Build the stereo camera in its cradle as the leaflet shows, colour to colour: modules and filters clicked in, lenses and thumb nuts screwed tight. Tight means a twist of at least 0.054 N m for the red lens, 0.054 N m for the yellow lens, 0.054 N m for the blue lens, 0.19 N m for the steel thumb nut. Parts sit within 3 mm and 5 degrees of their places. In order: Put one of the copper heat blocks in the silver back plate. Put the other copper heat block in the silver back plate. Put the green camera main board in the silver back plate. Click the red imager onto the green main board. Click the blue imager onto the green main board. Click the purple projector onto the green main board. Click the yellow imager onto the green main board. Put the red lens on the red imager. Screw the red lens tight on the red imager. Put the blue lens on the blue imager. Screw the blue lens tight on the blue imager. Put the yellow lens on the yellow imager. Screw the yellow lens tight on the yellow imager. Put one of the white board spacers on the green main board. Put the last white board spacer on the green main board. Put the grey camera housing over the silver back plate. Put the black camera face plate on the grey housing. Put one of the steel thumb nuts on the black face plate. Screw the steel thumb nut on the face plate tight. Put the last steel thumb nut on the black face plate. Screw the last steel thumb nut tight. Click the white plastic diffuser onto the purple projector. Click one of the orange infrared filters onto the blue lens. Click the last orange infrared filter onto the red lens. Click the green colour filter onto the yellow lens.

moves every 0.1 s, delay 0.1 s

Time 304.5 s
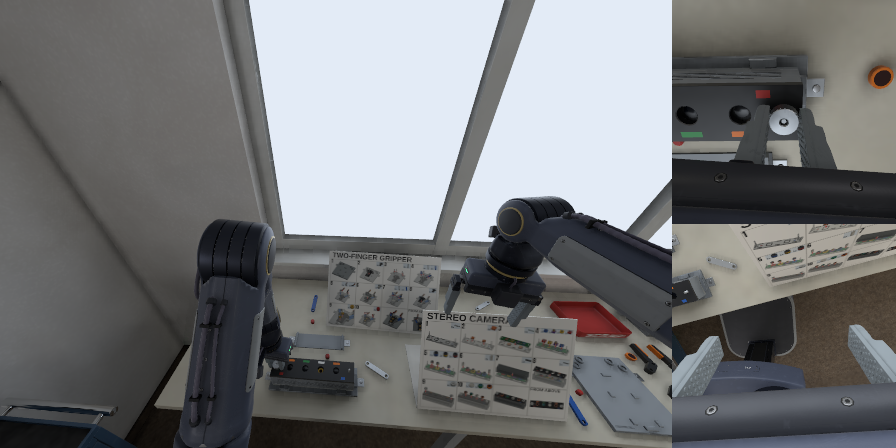C534 R572603318500600500597500476110e581541240 L454688333500600499402501518023e463555312

hold
L499500499501505500500e495499501
L499500499500525500500
L499500499500544500500
L499501499500552500500
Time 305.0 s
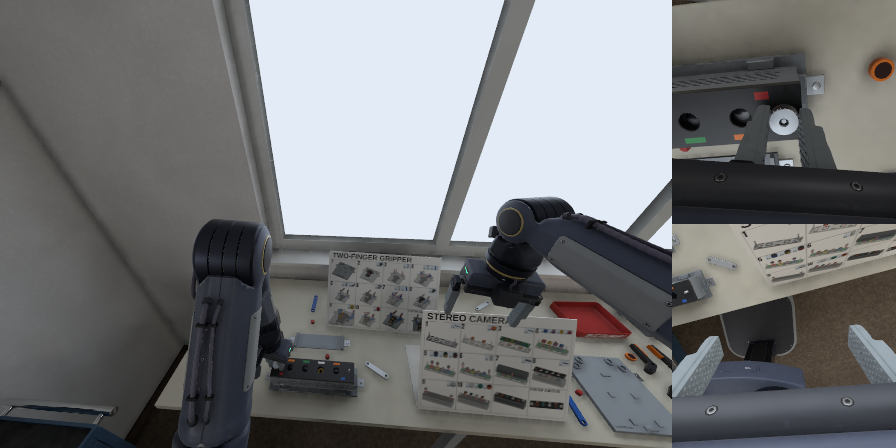C534 R572604318500600500597500476110e581541240 L454688333500600499409500542023e460555312

L499501499500554500500
L499501499500554500500e482501500
L499501499500554500500
L499501499500553500500
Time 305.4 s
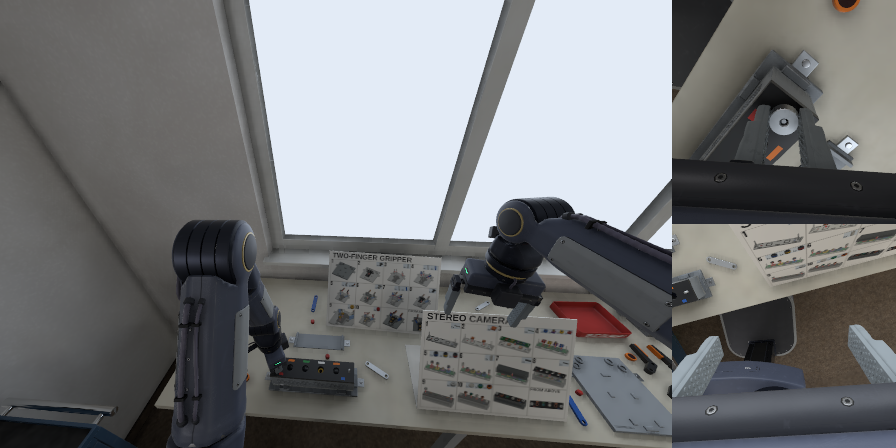C534 R572604318500600500597500476110e581541240 L454688333500600499469500595023e453554311

L499501499500553500500
L499501499500553500500
L499501499500553500500
L499501499500553500500
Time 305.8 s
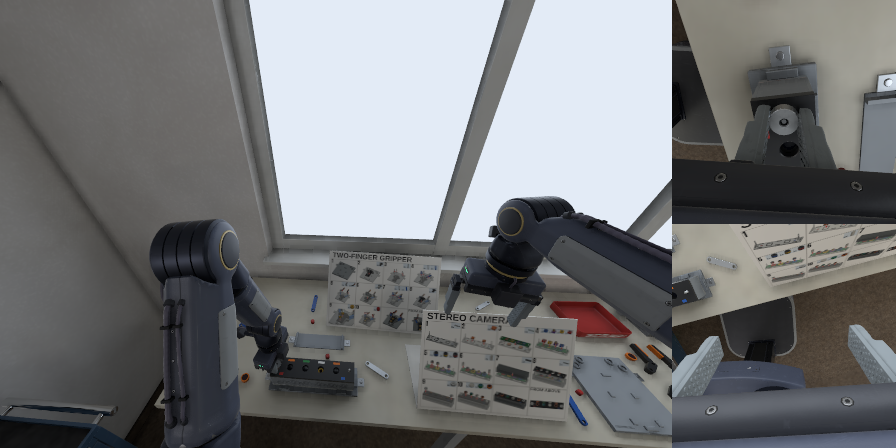C534 R572603318500600500597500476110e581541240 L454688333500600500547500588023e446555311

L499501499500553500500e480504501
L499501499500554500500
L499501499500553500500
L499501499500554500500
